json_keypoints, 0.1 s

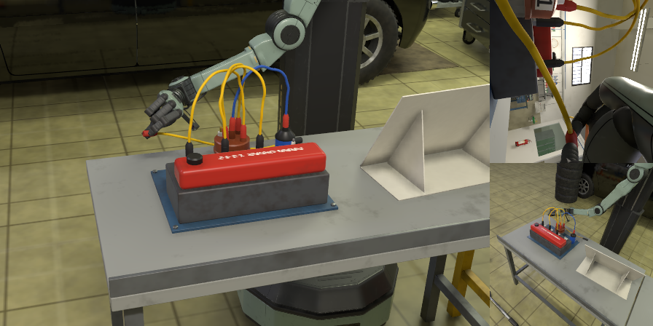R 334 -602 117, 58 -73 -37, 74 28 61, 4, tips 22 38 129, 24 67 132, 8 54 75, -13 52 67. Base. Camera 1908 -669 843, -87 18 -46, 19 98 2
{"arm": {"points": [264.2, -514.5, 162.0, 324.8, -605.0, 110.2, 342.3, -598.4, 124.6], "thumb": [22.0, 37.5, 128.6], "index": [24.5, 66.5, 131.6], "middle": [8.2, 53.8, 75.3], "ring": [-13.4, 51.6, 66.8]}, "base": [0.0, 0.0, 0.000]}

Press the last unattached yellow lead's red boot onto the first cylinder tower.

{"arm": {"points": [259.4, -508.9, 180.2, 324.5, -601.3, 138.6, 337.5, -596.4, 153.0], "thumb": [24.0, 49.5, 122.6], "index": [27.5, 52.5, 122.6], "middle": [8.2, 53.8, 75.2], "ring": [-13.4, 50.9, 67.3]}, "base": [0.2, 0.0, 0.000]}
